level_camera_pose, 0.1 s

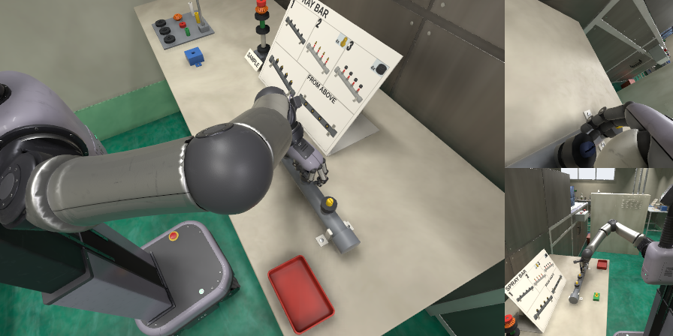R 88 543 340, 0 100 0, 75 0 -66, 45, tips 13 10 104, 20 67 106, 5 68 106, -8 34 56. Base. Camera 629, -7 83 55, 100 8 0
R522636335500600500575500434045t500500500i500500500m500500500r500500500 B500500500

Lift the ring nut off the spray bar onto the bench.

R522636335500600500521500402045
